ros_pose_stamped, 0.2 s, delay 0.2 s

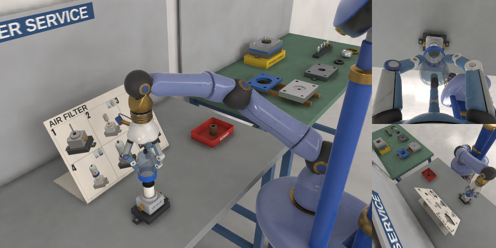R 346 468 1075, 0 0 -100, -19 -98 0, 48, tips 0 -31 146, 28 16 147, -28 17 146. Base. Camera -380 850 1699, 69 -50 -52, -60 -80 -2
pose: {position: {x: 0.3456, y: 0.4679, z: 1.0747}, orientation: {x: -0.995, y: 0.096, z: -0.001, w: 0.000}}
gripper: {position: 0.0481}
thumb: {thumb_x: 0.0000, thumb_y: -0.0314, thumb_z: 0.1462}
index: {index_x: 0.0281, index_y: 0.0164, index_z: 0.1465}
middle: {middle_x: -0.0277, middle_y: 0.0165, middle_z: 0.1463}
base: {forward: 0.0000, left: 0.0000, turn_left: 0.000}

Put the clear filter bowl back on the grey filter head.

pose: {position: {x: 0.3444, y: 0.4678, z: 1.0513}, orientation: {x: -0.995, y: 0.096, z: -0.001, w: 0.000}}
gripper: {position: 0.0335}
thumb: {thumb_x: 0.0000, thumb_y: -0.0121, thumb_z: 0.1386}
index: {index_x: 0.0029, index_y: 0.0016, index_z: 0.1345}
middle: {middle_x: -0.0030, middle_y: 0.0031, middle_z: 0.1353}
base: {forward: 0.0000, left: 0.0001, turn_left: 0.000}
